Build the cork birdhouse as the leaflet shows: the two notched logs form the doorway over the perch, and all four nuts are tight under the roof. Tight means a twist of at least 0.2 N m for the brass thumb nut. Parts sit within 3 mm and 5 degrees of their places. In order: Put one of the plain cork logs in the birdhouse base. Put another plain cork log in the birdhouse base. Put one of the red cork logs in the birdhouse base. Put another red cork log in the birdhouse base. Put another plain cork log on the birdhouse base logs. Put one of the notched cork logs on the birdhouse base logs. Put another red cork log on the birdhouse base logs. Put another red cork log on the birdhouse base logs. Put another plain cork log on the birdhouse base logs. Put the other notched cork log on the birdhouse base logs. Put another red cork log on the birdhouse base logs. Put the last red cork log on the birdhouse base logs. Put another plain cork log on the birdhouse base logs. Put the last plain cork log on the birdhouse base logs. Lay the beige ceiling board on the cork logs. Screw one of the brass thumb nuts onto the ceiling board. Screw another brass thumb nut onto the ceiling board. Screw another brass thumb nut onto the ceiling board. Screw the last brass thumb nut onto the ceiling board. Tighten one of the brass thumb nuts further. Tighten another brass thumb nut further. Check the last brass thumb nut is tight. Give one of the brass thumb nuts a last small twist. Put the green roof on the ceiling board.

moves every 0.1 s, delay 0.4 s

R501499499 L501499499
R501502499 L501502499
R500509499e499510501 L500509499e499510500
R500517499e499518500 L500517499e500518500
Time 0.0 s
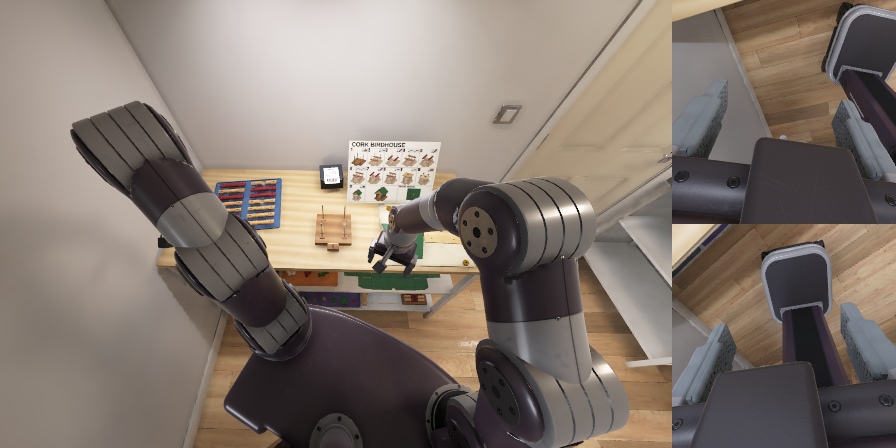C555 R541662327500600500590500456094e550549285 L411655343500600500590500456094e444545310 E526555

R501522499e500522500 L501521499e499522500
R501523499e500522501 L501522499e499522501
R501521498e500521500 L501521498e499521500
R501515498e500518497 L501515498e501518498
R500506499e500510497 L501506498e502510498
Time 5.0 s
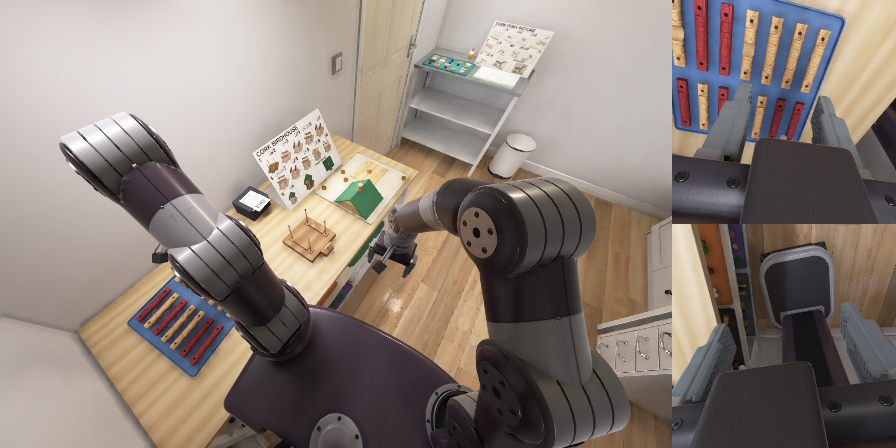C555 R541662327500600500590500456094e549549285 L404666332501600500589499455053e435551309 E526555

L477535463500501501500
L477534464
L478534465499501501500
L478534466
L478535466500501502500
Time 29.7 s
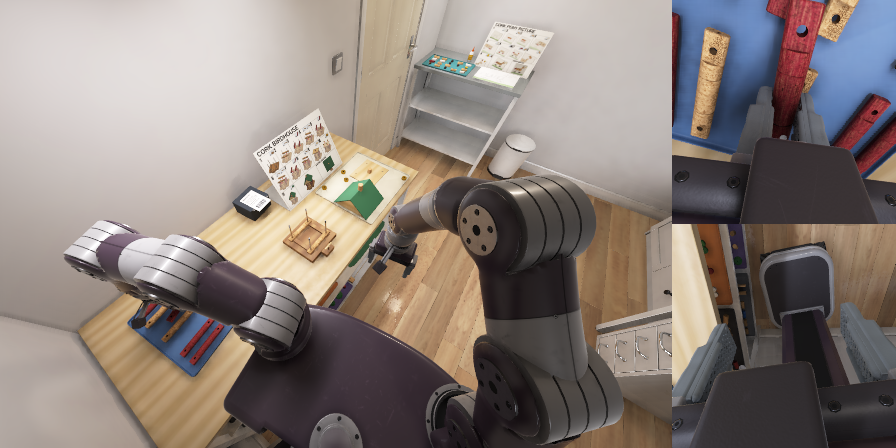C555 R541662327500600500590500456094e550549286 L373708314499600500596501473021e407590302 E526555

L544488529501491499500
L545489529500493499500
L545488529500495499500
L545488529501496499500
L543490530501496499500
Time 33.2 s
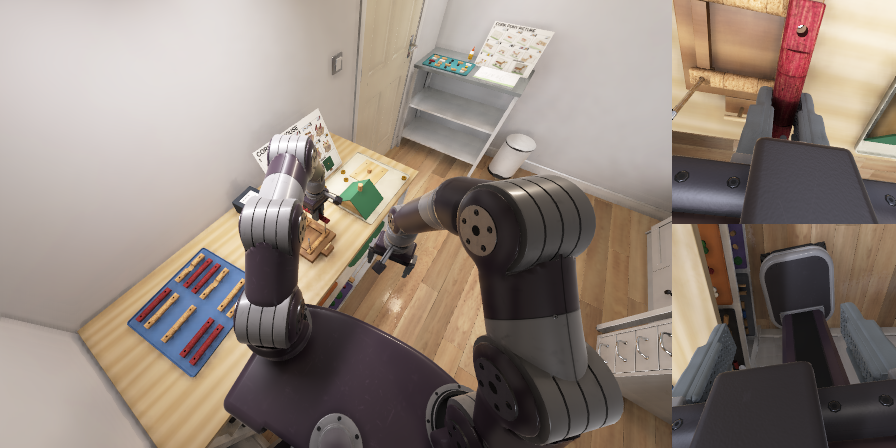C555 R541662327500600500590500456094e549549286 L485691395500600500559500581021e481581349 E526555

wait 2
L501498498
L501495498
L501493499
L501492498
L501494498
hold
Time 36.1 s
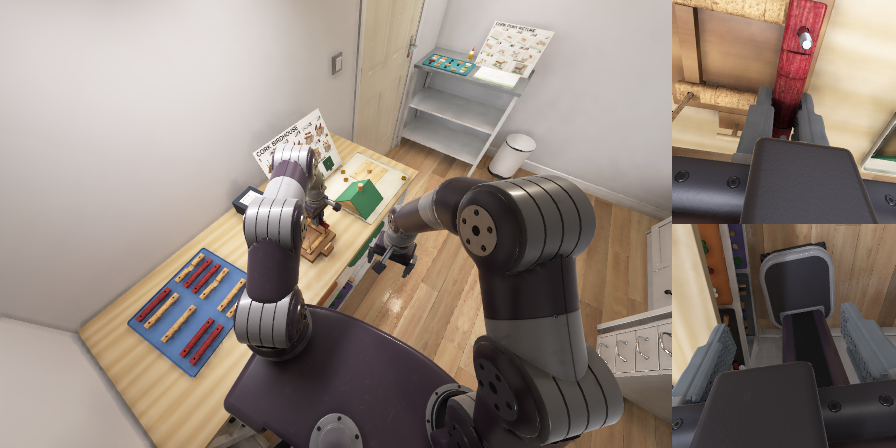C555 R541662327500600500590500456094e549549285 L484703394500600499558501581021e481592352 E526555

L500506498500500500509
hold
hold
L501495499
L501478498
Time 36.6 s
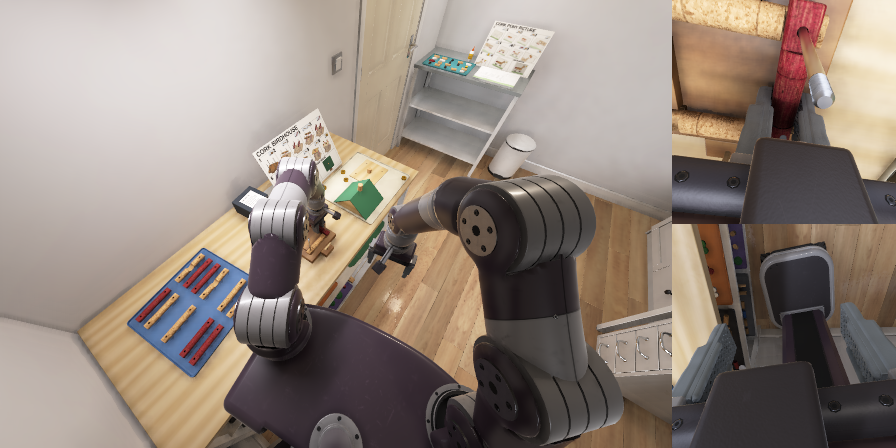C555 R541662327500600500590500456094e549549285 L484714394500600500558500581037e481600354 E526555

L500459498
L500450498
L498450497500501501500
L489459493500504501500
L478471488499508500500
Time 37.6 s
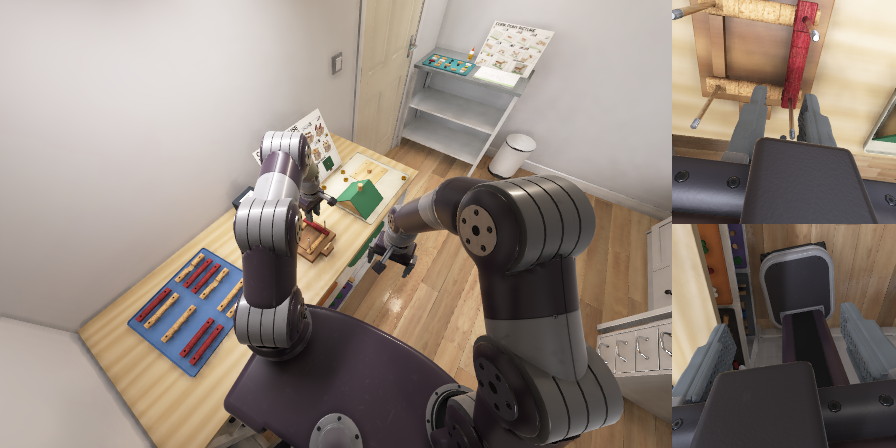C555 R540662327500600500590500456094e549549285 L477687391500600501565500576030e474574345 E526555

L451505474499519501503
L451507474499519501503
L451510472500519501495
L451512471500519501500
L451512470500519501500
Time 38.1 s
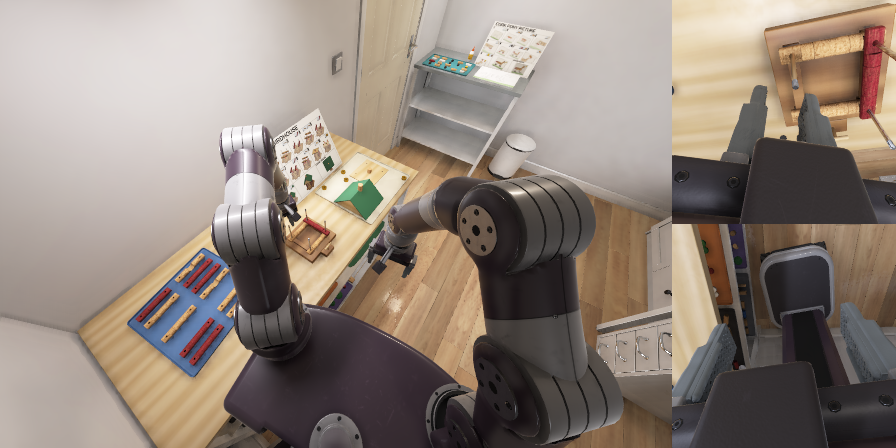C555 R541662327500600500590500456094e549549286 L451687377501600500588499548031e458571340 E526555

L452512471500519501500
L453511473500519501500
L455511474500519501500
L457511474499518501500
L457512474499518502500
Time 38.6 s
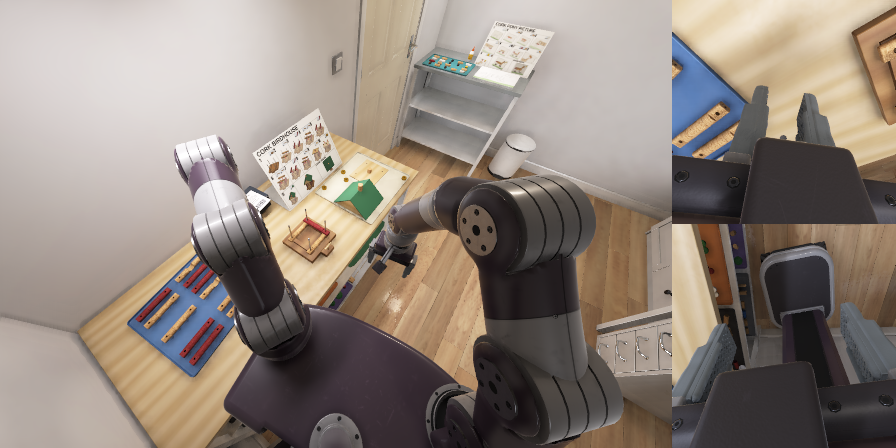C555 R541662327500600500590500456094e549549285 L424693363501600501599499514028e439575333 E526555

L454513474500519502500
L452513475500519501500
L454514475500517501500
L461514479500515501500
L471514485500512501500
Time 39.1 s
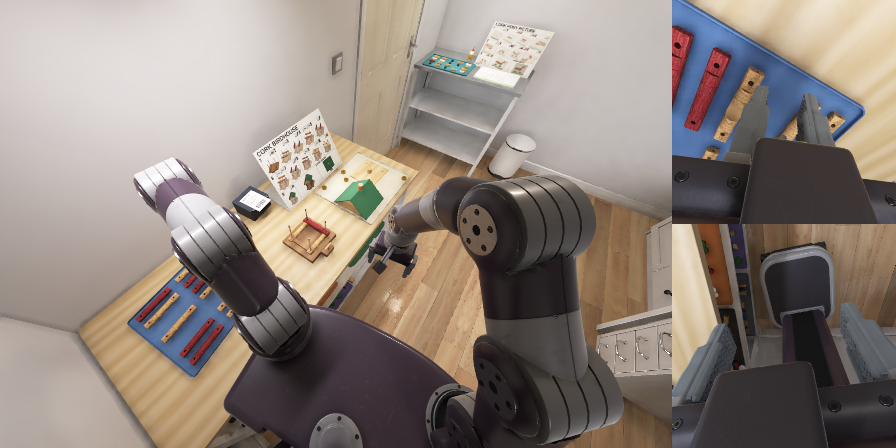C555 R541662327500600500590500456094e550549286 L402699350501600500598499482028e426581327 E526555

L483514492
L492513497500502502500
L497507499
L500502499
hold
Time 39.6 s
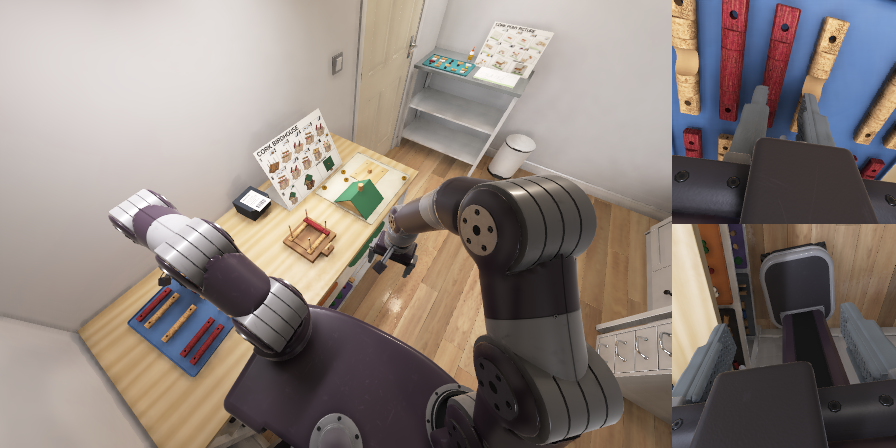C555 R541662327500600500590500456094e550549286 L379709339501600500588499452028e412594318 E526555

hold
L500506500500501500500
L500514501
L501517500
L502516500
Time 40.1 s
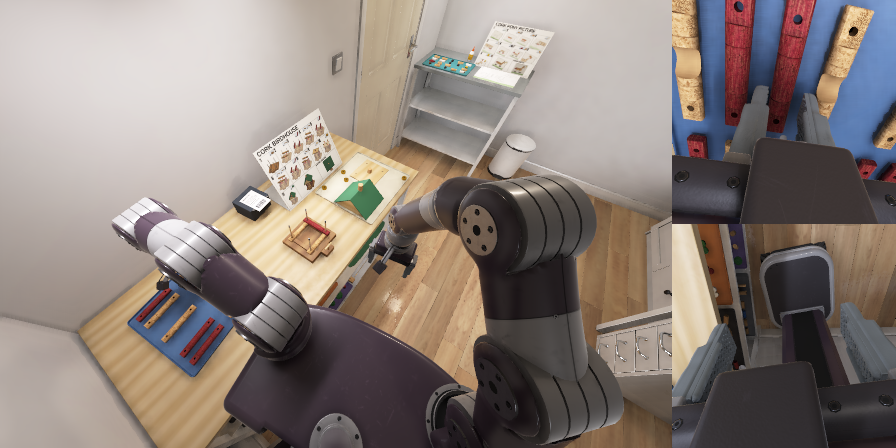C555 R541662327500600500590500456094e550549286 L378712338500600500587500452028e412596318 E526555

L502510499
L501503499501500500491
L501500499
hold
L500499500500500501497
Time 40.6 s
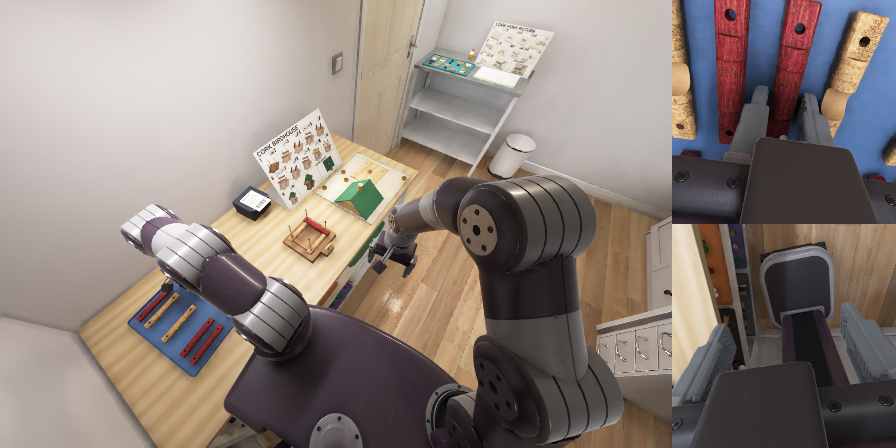C555 R541662327500600500590500456094e550549286 L378720339500600500587500451028e411604319 E526555

L500499500500500500497
L501499499500500500497
L501497499
L502486499
L505476501500502500500
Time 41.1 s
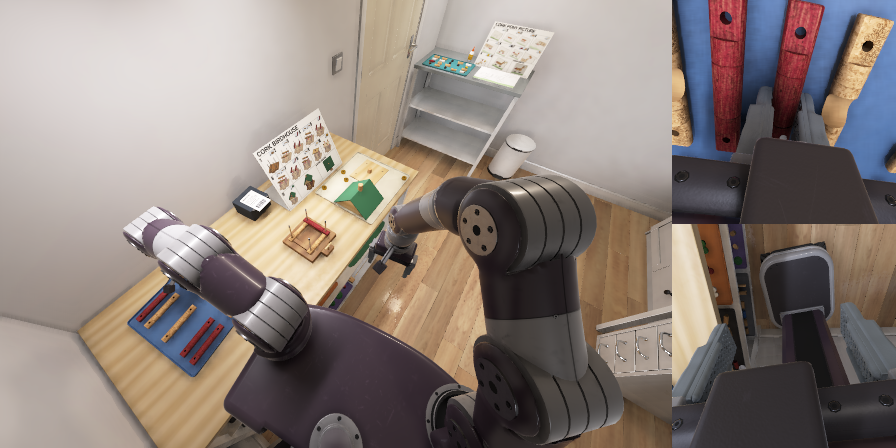C555 R541662327500600500590500456094e550549286 L378720339500600500587500451021e411604319 E526555

L519472507500510500500
L534473513500519500500
L543477517500524500500
L546482520499526499500
L547482521499526499500
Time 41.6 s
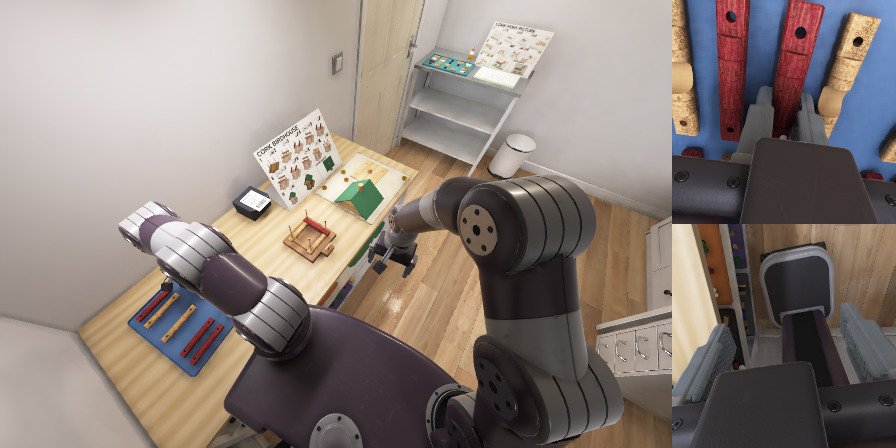C555 R541662327500600500590500456094e550549286 L380713340500600500585501448021e414595320 E526555

L547480520500526499500
L547480519500526499500
L548482518500526499500
L548484519500526499500
L548484519500526499500
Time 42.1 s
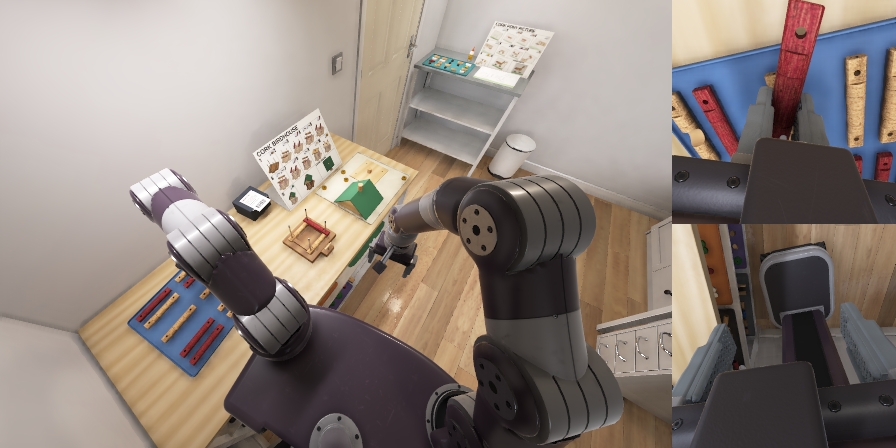C555 R541662327500600500590500456094e550549286 L403702350499600500553500415021e428581328 E526555

L547483519500526499500
L545483520500526499500
L545484520500526498500
L547486520500526498500
L548490520500526499500
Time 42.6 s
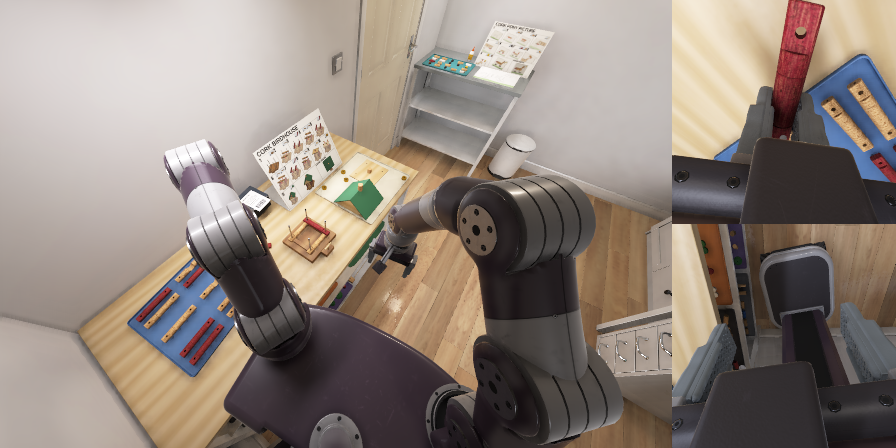C555 R541662327500600500590500456094e549549286 L429692361499600500506500400021e447572335 E526555

L547495519501525499500
L538499516501520499500
L527502512500514499500
L516507506500508499500
L507510501
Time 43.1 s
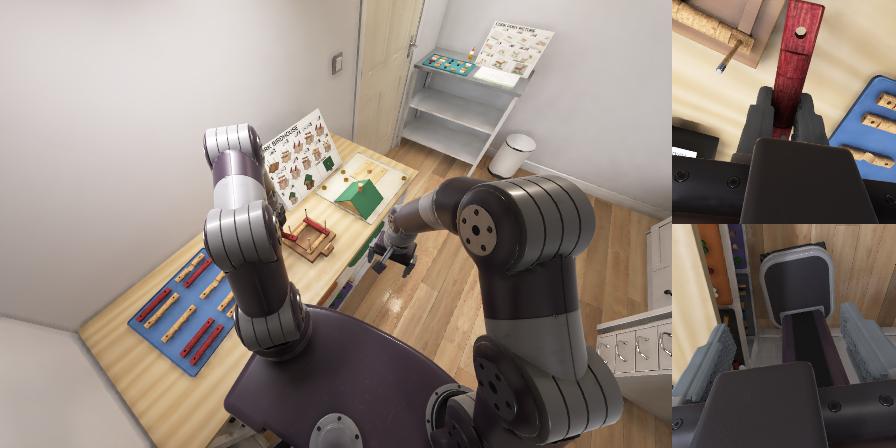C555 R541662327500600500590500456094e549549286 L455686373499600500457499410021e464568339 E526555

L502506499
L501501499
L501499499
hold
hold
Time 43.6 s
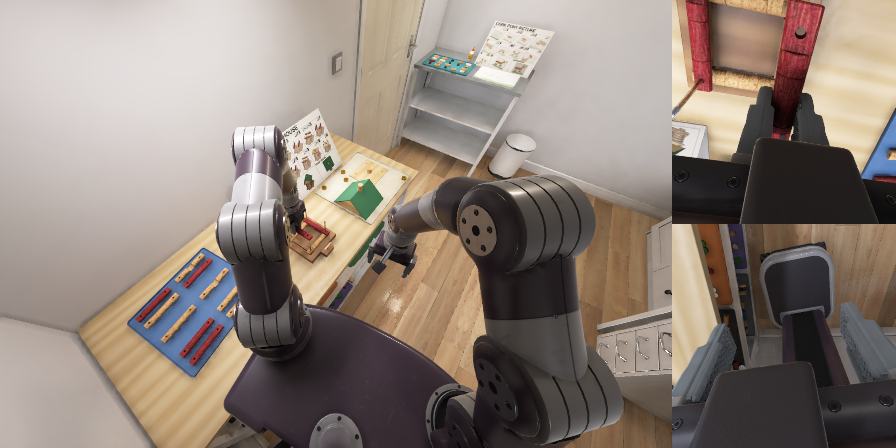C555 R541662327500600500590500456094e549549285 L465689377500600499442500419021e468572342 E526555

L501500499500501500500
L502501499
L502501498
L501502498
L501504498
L501505497
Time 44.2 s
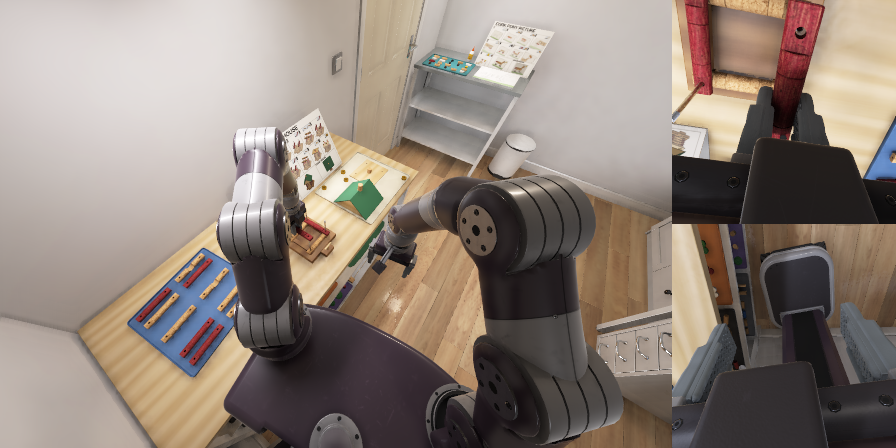C555 R541662327500600500590500456094e549549285 L465690378500600500441500419021e468572342 E526555

hold
hold
L501500498
hold
L501501498
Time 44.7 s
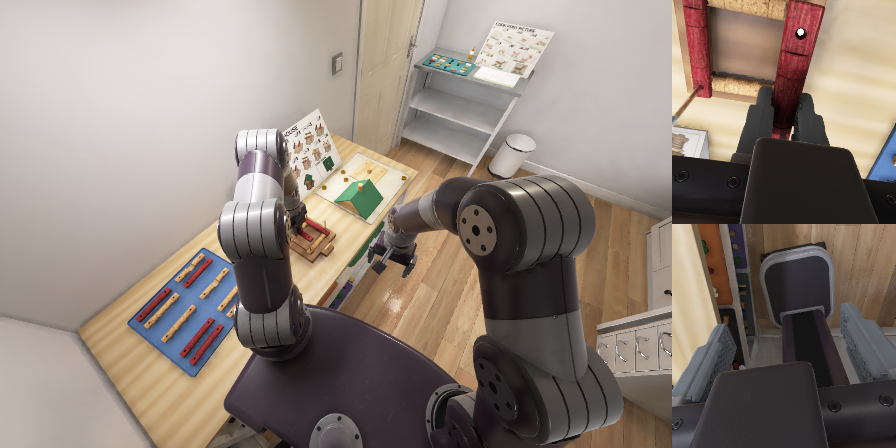C555 R541662327500600500590500456094e549549286 L465692377500600500441500419022e469574343 E526555

L501510498
L502520499
L501526499500500500506
L501526500
L501525500
L500522500
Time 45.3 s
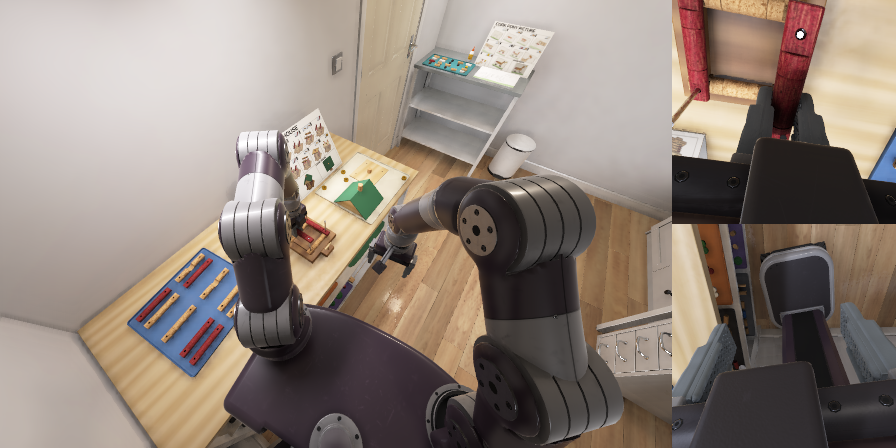C555 R541662327500600500590500456094e549549286 L465696377500600500441500419022e468578345 E526555

L500518500
L500512499501500500515
L500505499501500500509
hold
L500499498
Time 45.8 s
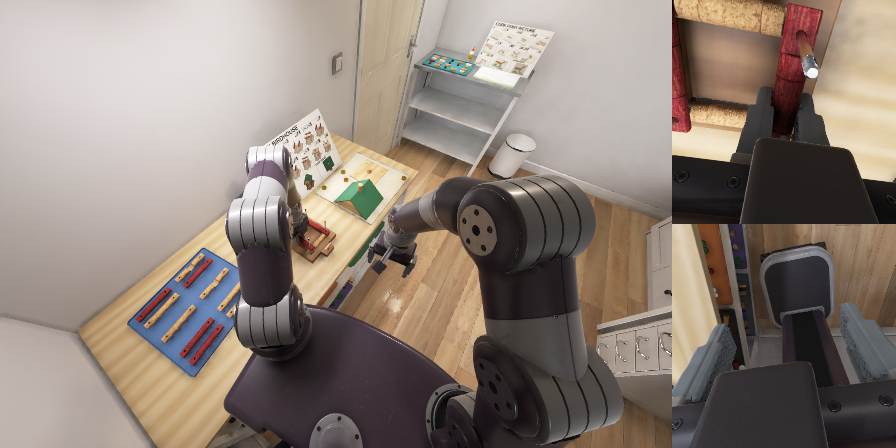C555 R541662327500600500590500456094e549549285 L465710377500600499441500419022e468589349 E526555

L500495498
L501477499
L501459500
L501453498
L500454497499499500500
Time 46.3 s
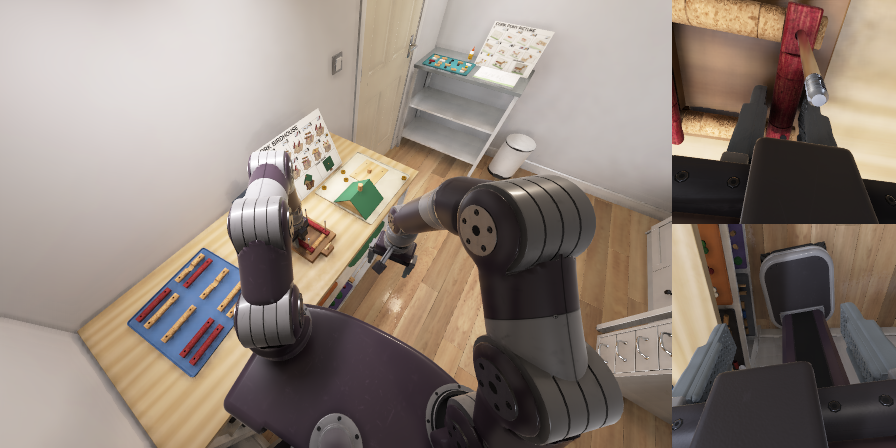C555 R541662327500600500590500456094e549549285 L465712377500600500441500419031e468590349 E526555

L493461493499496500500
L483472487499492500500
L471487478499486500500
L463499469500482500503
L461505466500481500500
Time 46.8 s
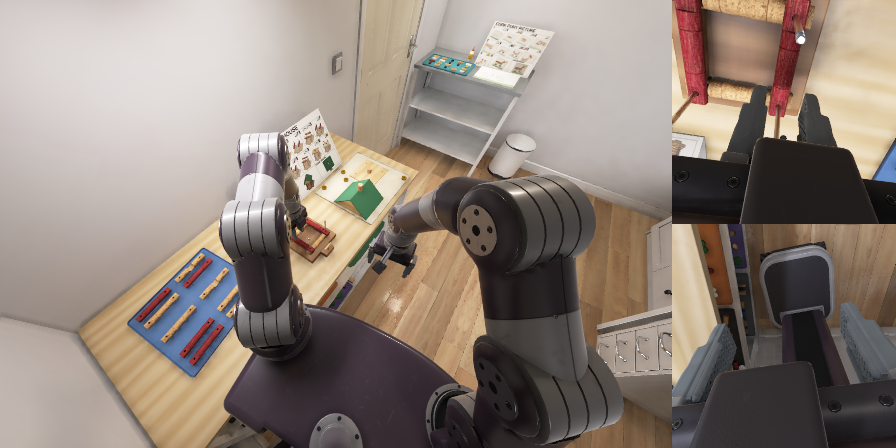C555 R541662327500600500590500456094e549549286 L465691377500600501442501418031e468571341 E526555

L461508466499480500495
L461508467499480501500
L461509466500480501500
L461508465500480501500
L461508463499480501500
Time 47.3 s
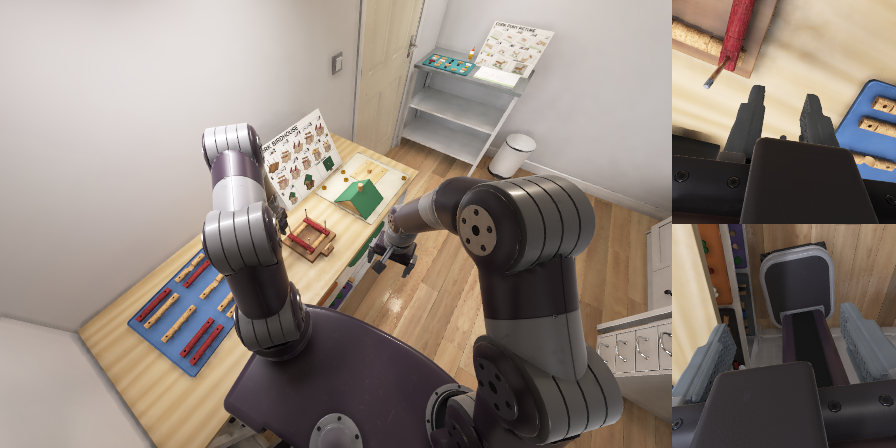C555 R541662327500600500590500456094e549549286 L449687365501600501465501406034e458567335 E526555

L460509463499480501500
L460510463499480501500
L459510464500480501500
L460510465500481501500
L460509464499480501500
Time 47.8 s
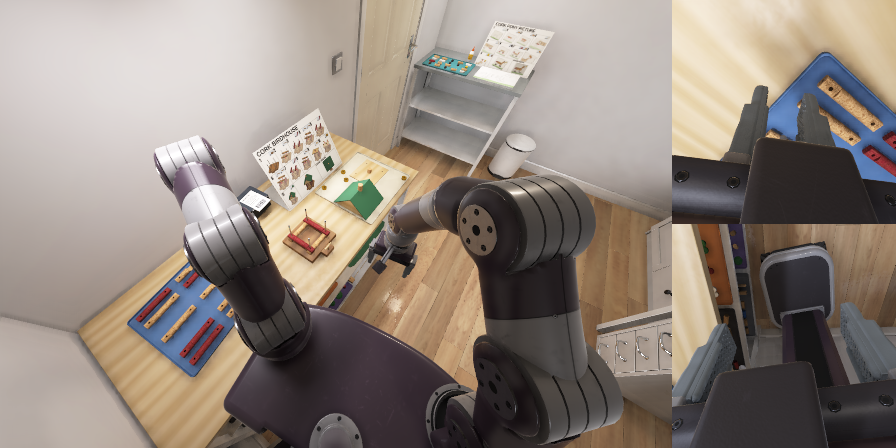C555 R541662327500600500590500456094e549549286 L426693345501600500507500400029e437570325 E526555

L460508465499480501500
L460509465499480501500
L460510466499480501500
L461510468499480501500
L461510469500480501500
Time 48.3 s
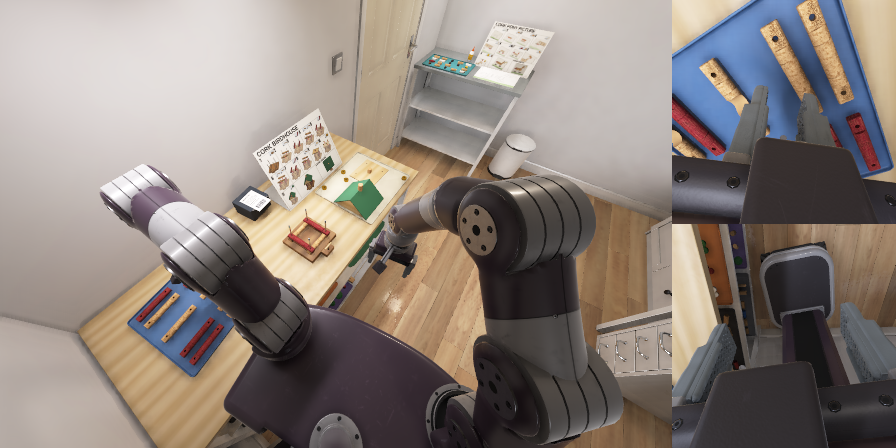C555 R541662327500600500590500456094e550549286 L403699326501600501544500410029e421576312 E526555

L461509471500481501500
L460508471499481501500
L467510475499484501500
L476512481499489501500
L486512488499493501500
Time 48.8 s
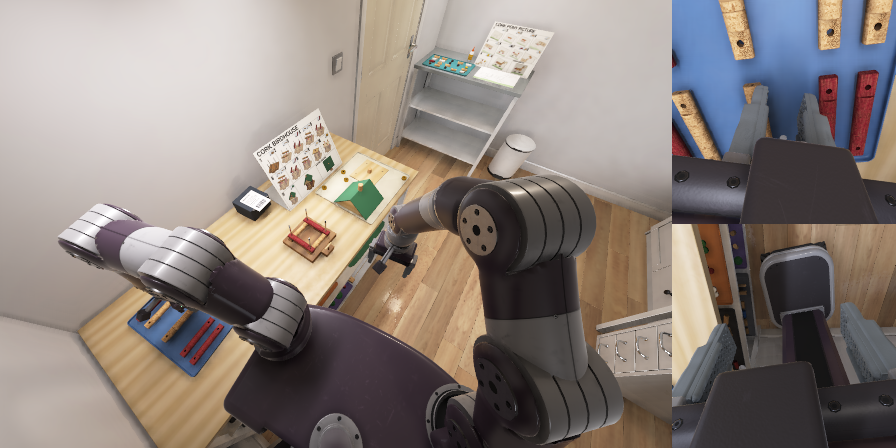C555 R541662327500600500590500456094e550549286 L382704309501600501574500433029e409585298 E526555

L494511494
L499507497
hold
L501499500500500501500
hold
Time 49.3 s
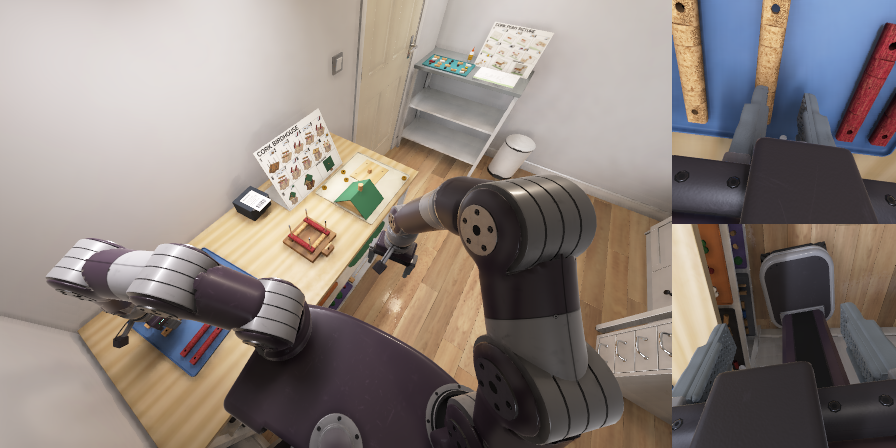C555 R541662327500600500590500456094e550549286 L368711299501600500587499451029e403594292 E526555

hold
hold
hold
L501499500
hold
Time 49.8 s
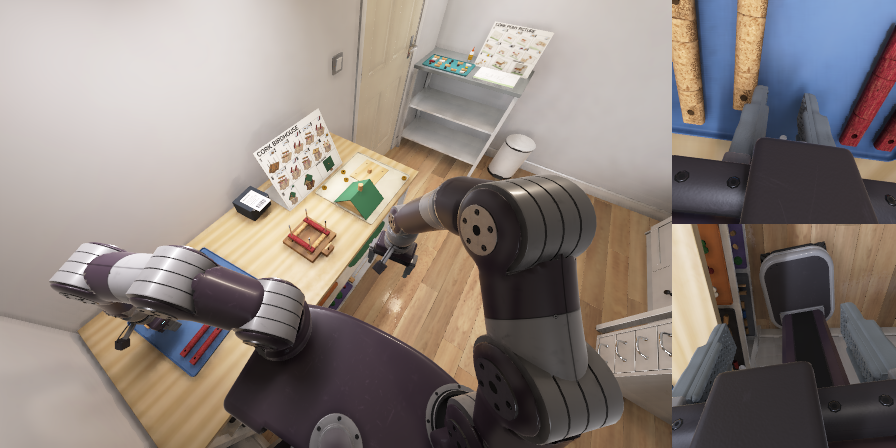C555 R541662327500600500590500456094e550549286 L368712298500600500587500451029e403595292 E526555

L501499500
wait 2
L495493514500501500500
L490488527500502500500
L491492525500502500500
L494499515
L498505505
L500507500
L501505498
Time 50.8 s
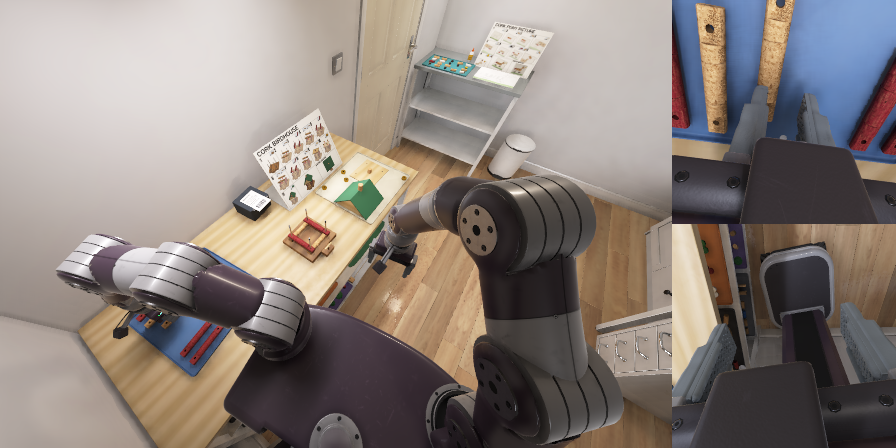C555 R541662327500600500590500456094e550549286 L364709307500600500586500449029e403595297 E526555

hold
hold
hold
L500506500
L500513499
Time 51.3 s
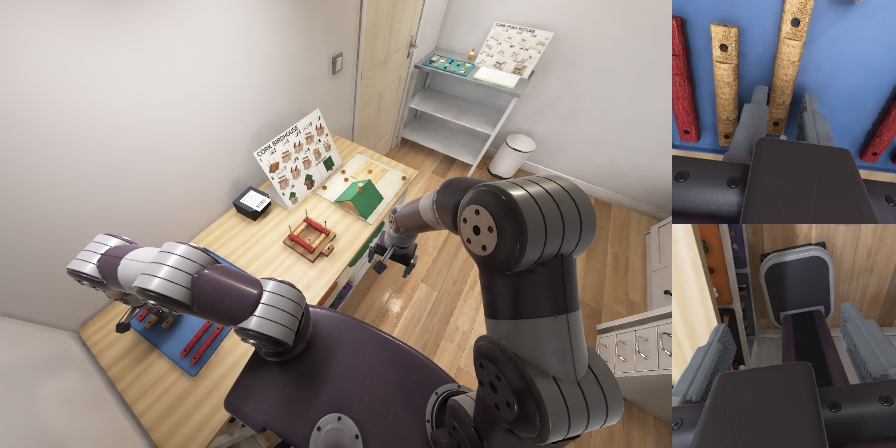C555 R541662327500600500590500456094e550549286 L363712308500600500586500449029e403598298 E526555

L501515499
L500514500
L500509500
L501503500
hold
hold
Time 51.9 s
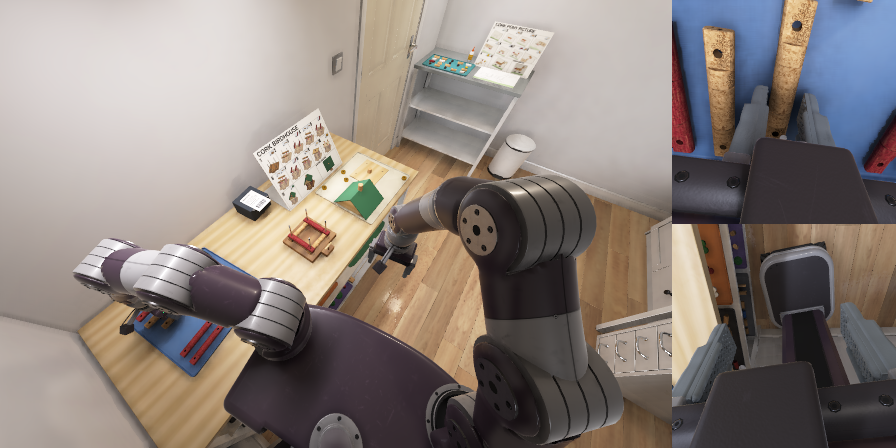C555 R541662327500600500590500456094e550549286 L363718308500600500586500449029e402604298 E526555

hold
L501499499500500500491
hold
hold
L501499500500500500496
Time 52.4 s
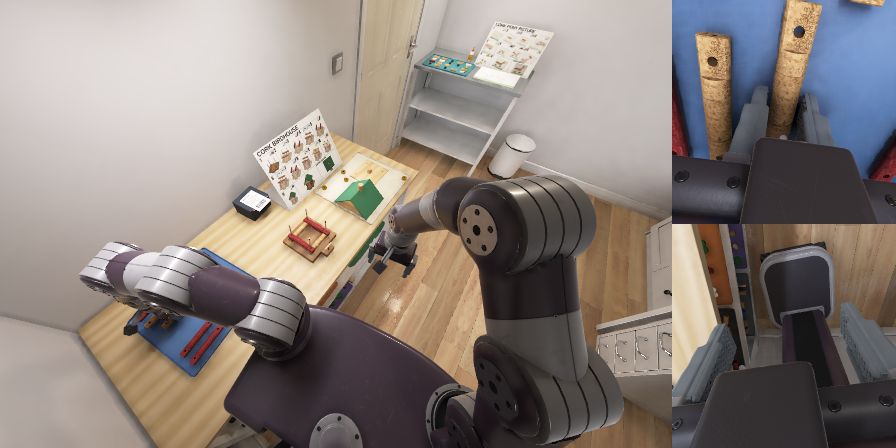C555 R541662327500600500590500456094e550549286 L363720308500600500586500449029e402605298 E526555

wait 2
L500493499
L500482499
L508475505
L522476517
L534479527500501500500
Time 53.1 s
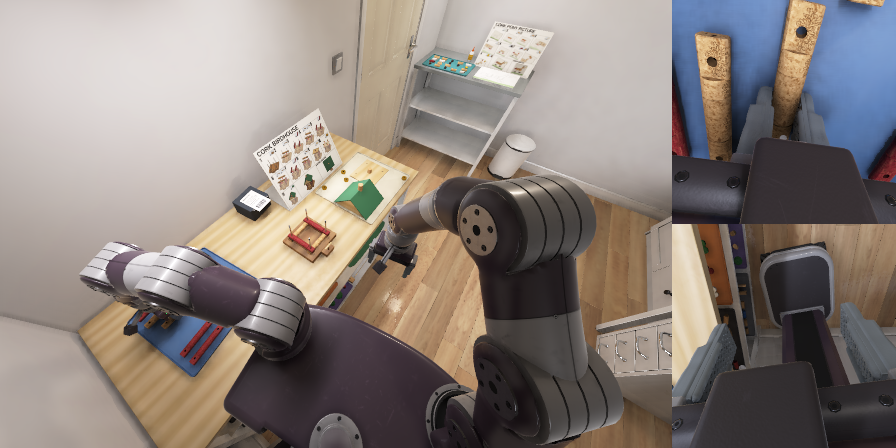C555 R541662327500600500590500456094e550549286 L363719308500600500586500449021e402604298 E526555

L540481532
L541484533500501499500
L541487533
L542486533501501499500
L541483532501502499500
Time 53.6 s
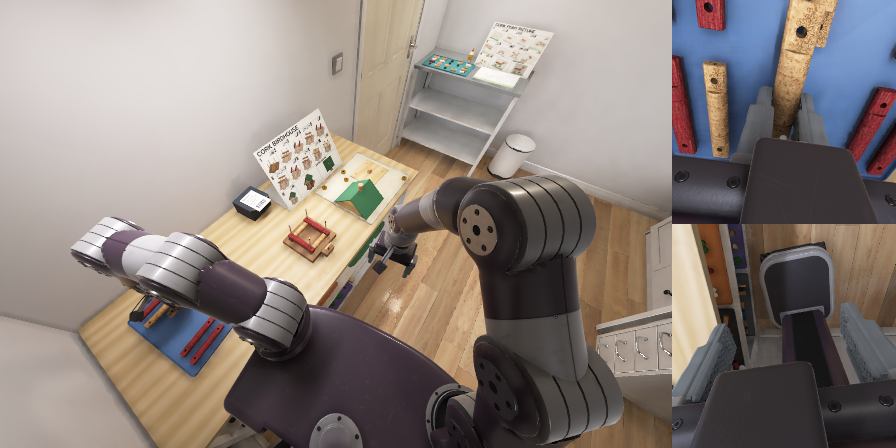C555 R541662327500600500590500456094e550549286 L376707319499600500586501448021e409589306 E526555

L540482532
L541483533500501499500
L541484533500501499500
L540485532
L539485531501501499500
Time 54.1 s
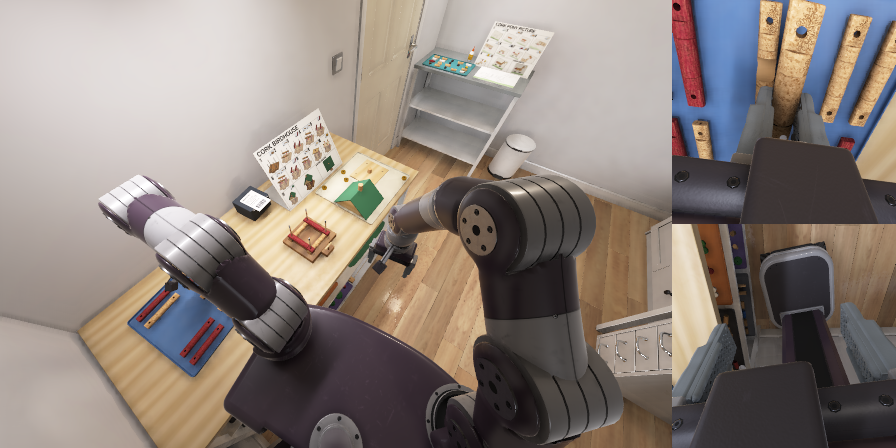C555 R541662327500600500590500456094e550549286 L395700335499600500584501447021e419580316 E526555

L540485532501502499500
L540486533
L540487535500501499500
L541488535
L541490533501501499500
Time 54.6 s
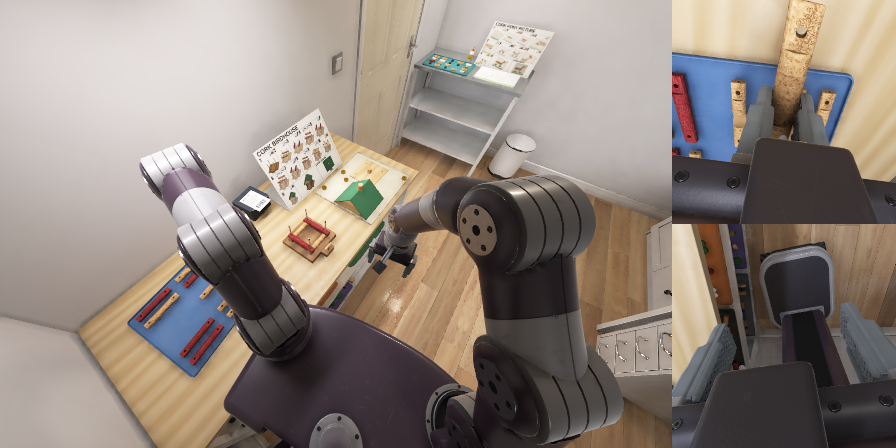C555 R541662327500600500590500456094e549549286 L419691355499600500583501445021e439571329 E526555

L541493532501502499500
L543496531
L542497532
L540498533501501499500
L535499529
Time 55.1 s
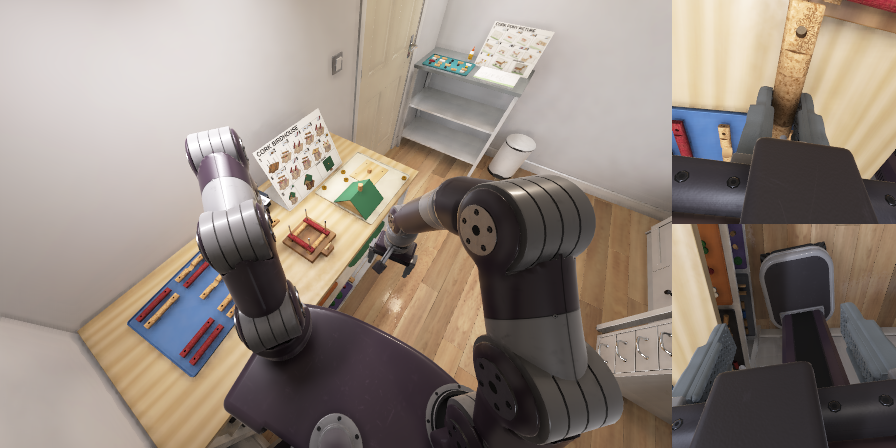C555 R541662327500600500590500456094e549549285 L441685374499600500582501443021e454569338 E526555

L527502520501501499500
L518505512
L508508505
L502508501
L500504499500500500500
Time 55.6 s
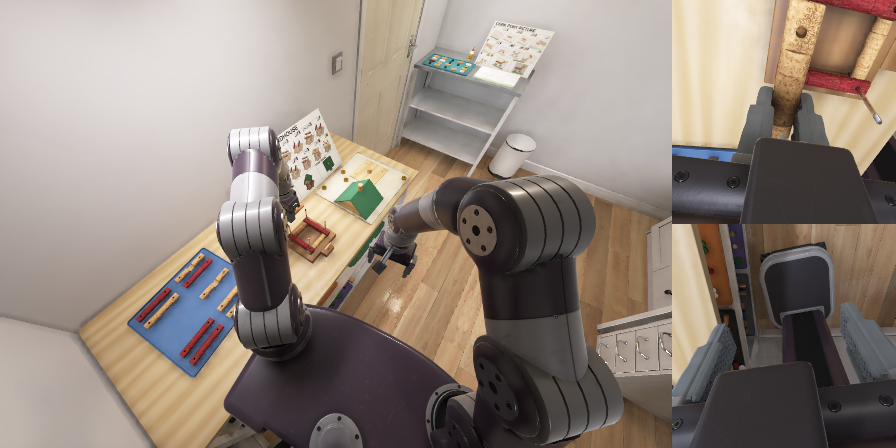C555 R541662327500600500590500456094e549549285 L461685389500600500581500442021e466575345 E526555

hold
hold
hold
L501499499
hold
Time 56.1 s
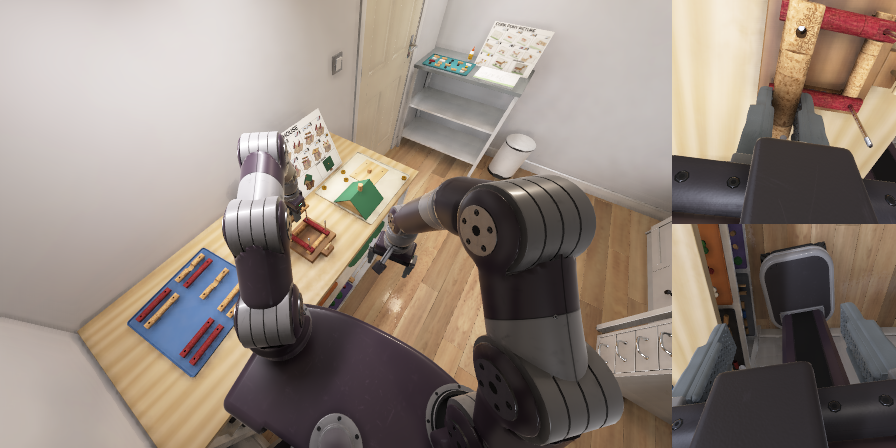C555 R541662327500600500590500456094e549549285 L463689391500600500581500442021e467578347 E526555

L502501498
L502503498
L501504499
L501505499
L501506499
L500507498
L500505498
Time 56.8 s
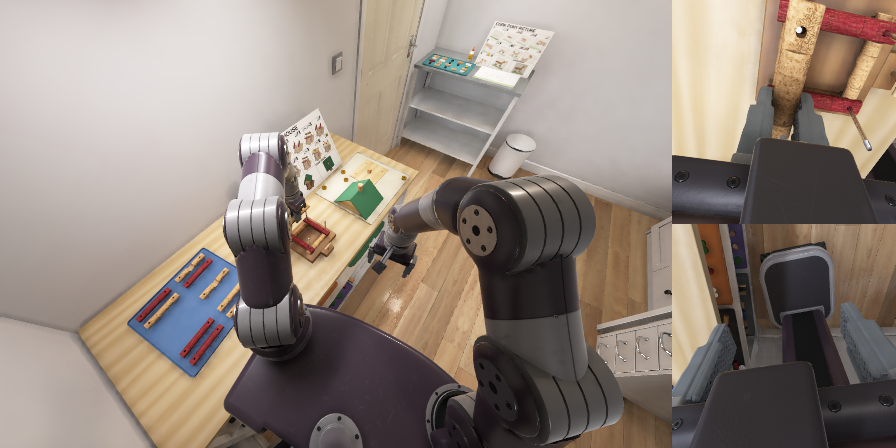C555 R541662327500600500590500456094e549549285 L463690391500600500581500442021e468578347 E526555

hold
hold
L500499499
L500496499
L500493498
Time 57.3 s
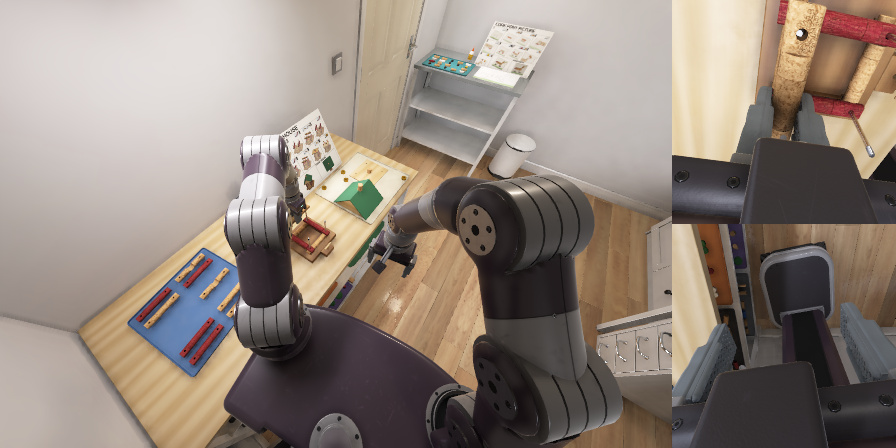C555 R541662327500600500590500456094e549549286 L463692392500600500581500442021e467580348 E526555

L500491497
hold
hold
L501498499
hold
hold
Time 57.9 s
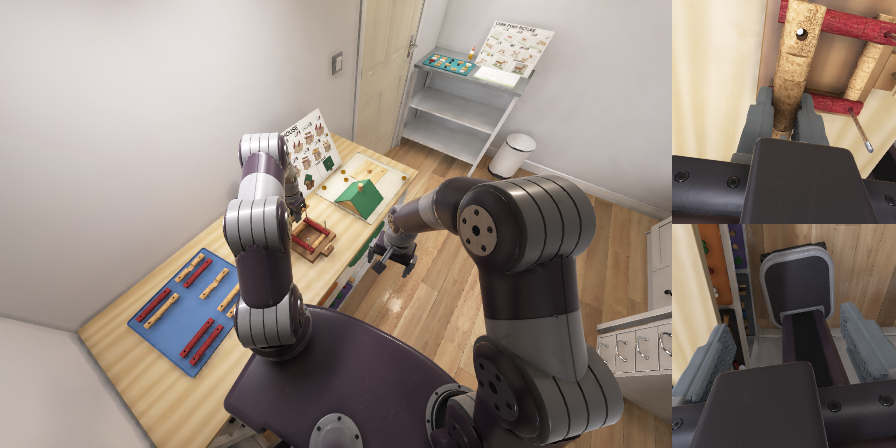C555 R541662327500600500590500456094e549549285 L463690391500600500581500442021e468578347 E526555

hold
hold
L500498498
hold
L500499498
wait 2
